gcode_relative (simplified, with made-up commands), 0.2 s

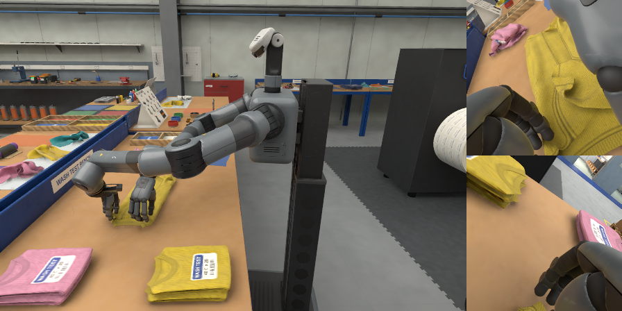R 483 260 40, 0 0 -100, 14 99 0, 26, tips 17 26 124, 25 68 125, 6 68 125, -14 68 121. L 615 266 41, 0 0 -100, -22 98 0, 25, tips 17 -26 123, 25 -68 125, 6 -68 124, -15 -69 121. Base. Camera 78 1122 606, 10 -93 -35, -99 -11 1

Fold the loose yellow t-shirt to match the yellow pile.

T1 G91 G1 X0.6 Y-1.9 Z-8.6 A0.0 B0.0 C0.0 S25.5
T2 G91 G1 X1.2 Y-1.2 Z-9.7
